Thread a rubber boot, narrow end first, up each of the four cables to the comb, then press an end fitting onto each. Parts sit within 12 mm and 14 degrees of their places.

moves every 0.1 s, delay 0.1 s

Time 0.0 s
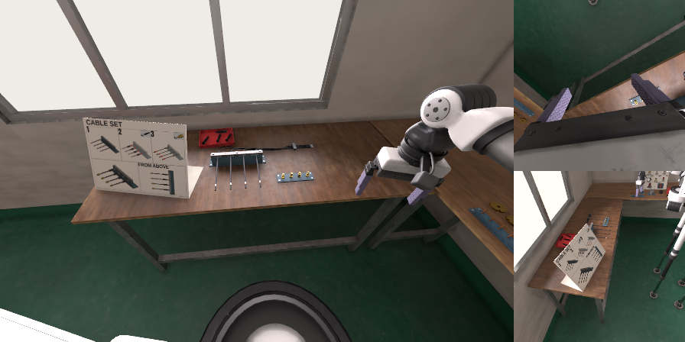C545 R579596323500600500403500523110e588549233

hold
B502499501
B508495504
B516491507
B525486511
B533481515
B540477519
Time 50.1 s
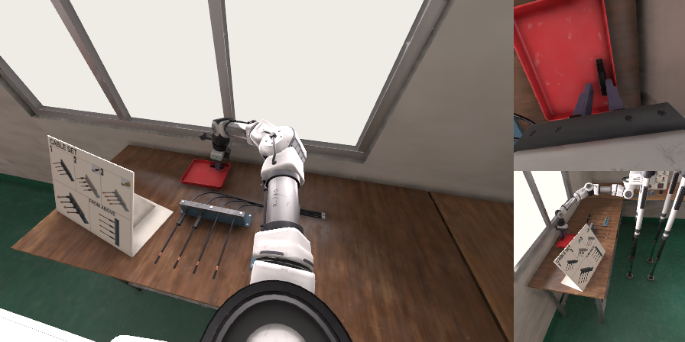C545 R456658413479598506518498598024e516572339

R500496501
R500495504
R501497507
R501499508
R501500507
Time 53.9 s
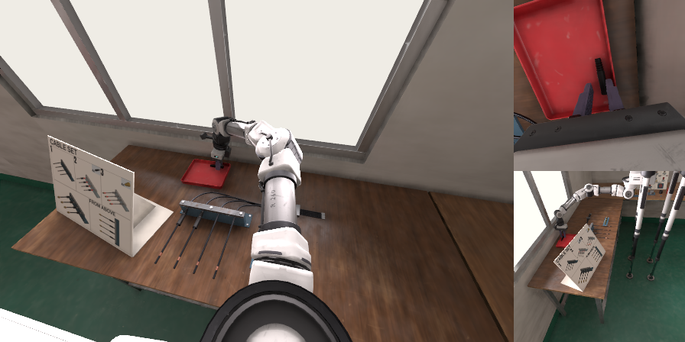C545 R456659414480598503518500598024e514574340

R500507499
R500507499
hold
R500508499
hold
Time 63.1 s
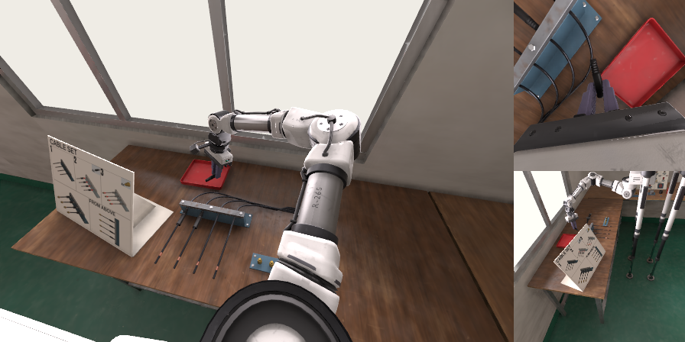C545 R461639380480598491429492570014e540557330

R504501465500465503500e514505495
R501501464500464503500e510505496
R498499464500464503500e506506498
R496499464500464503500e504506499
R496499465499465503500e502506501
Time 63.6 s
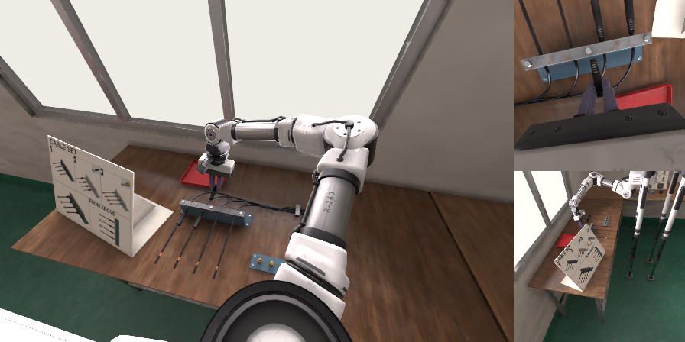C545 R462639362484597481402487515014e546559327

R496500465499464503500e499506502
R496500465498464503500e498506503
R497500464498464503500e496506504
R496500463498465502500e494505505
R496501463498464502500e491506506
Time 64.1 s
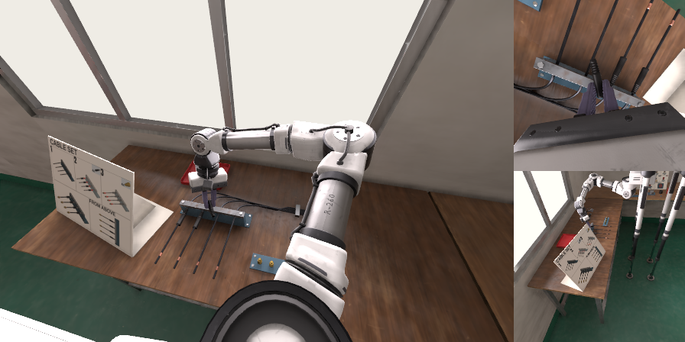C545 R460639344494596472413481454014e546562328

R496502463497464502500e488506506
R497501464497464502500e487505507
R497501464497465501500e484504508
R497499465497465501500e481503509
R497500466496464500500e479504509
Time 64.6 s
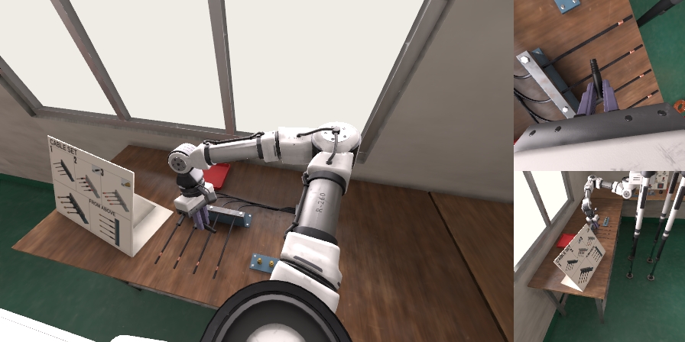C545 R458639325509595469457476413014e541565331

R497499468497464500500e476502509
R497500467497465500500e474502509
R497499466497465500500e471502509
R496500466496465499500e467503509
R495500467497464498500e462503509
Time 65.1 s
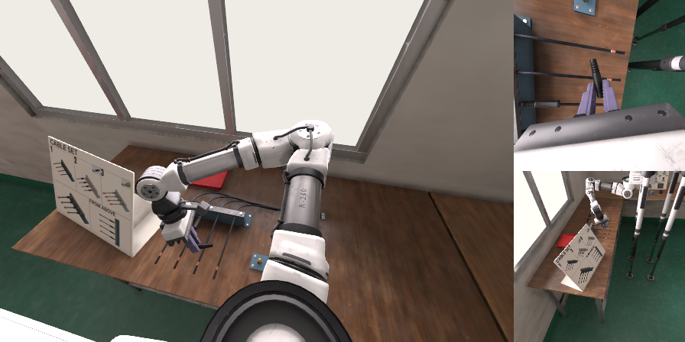C545 R457639308527593476517471406014e528566336

R495500468497464498500e459502507
R496500468497465498500e457502505
R496500469498465498500e455502503
R495500469498465498500e452502501
R495500470498466497500e450502498
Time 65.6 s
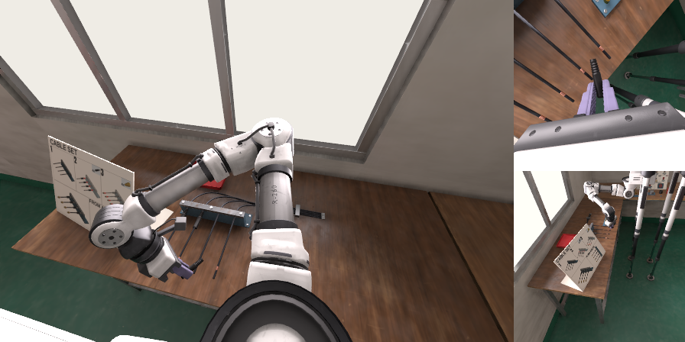C545 R455639291541591493567465435014e508567339

R496501472499468497500e452502496
R496506478499474498500
R497513484499481499500
R497521492499490499500
R498524498500496500500
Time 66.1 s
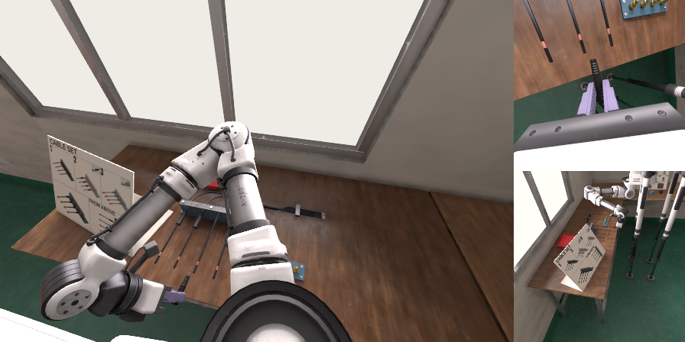C545 R452641279543590513589461476014e486569338

R500518504
R502509506
R501502505
R501501502
R500500501
